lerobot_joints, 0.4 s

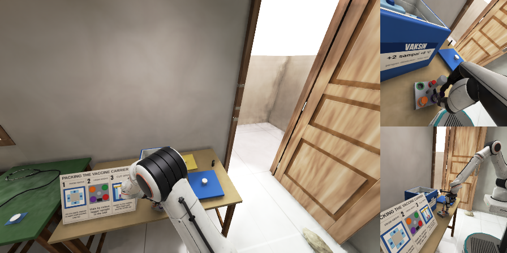R joints -33 35 108 -63 66 118, 558 163 94, 0 0 -100, 34 -94 0, 5, tips 22 48 176, 23 84 178, 10 64 89, -14 60 80, -31 59 73. Torso joints 525. Base. Camera 29 131 899, 84 -26 -47, -30 -96 0
{"j1.pos": -33.0, "j2.pos": 35.4, "j3.pos": 107.7, "j4.pos": -62.8, "j5.pos": 65.6, "j6.pos": 117.7, "grip.pos": 4, "thumb_x.pos": 21.5, "thumb_y.pos": 47.8, "thumb_z.pos": 176.3, "index_x.pos": 22.5, "index_y.pos": 84.0, "index_z.pos": 178.1, "middle_x.pos": 9.6, "middle_y.pos": 64.1, "middle_z.pos": 88.8, "ring_x.pos": -14.2, "ring_y.pos": 60.1, "ring_z.pos": 79.8, "little_x.pos": -31.0, "little_y.pos": 59.4, "little_z.pos": 72.6, "t1.pos": 524.6, "forward.pos": 0.0, "left.pos": 0.0, "turn_left.pos": 0.0}

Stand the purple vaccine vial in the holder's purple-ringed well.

{"j1.pos": -33.7, "j2.pos": 36.6, "j3.pos": 106.9, "j4.pos": -63.7, "j5.pos": 66.9, "j6.pos": 118.2, "grip.pos": 0, "thumb_x.pos": 22.4, "thumb_y.pos": 58.1, "thumb_z.pos": 173.5, "index_x.pos": 24.3, "index_y.pos": 74.1, "index_z.pos": 175.2, "middle_x.pos": 9.6, "middle_y.pos": 64.1, "middle_z.pos": 88.7, "ring_x.pos": -14.8, "ring_y.pos": 59.9, "ring_z.pos": 79.6, "little_x.pos": -30.3, "little_y.pos": 59.0, "little_z.pos": 72.9, "t1.pos": 524.6, "forward.pos": 0.0, "left.pos": -0.1, "turn_left.pos": 0.0}
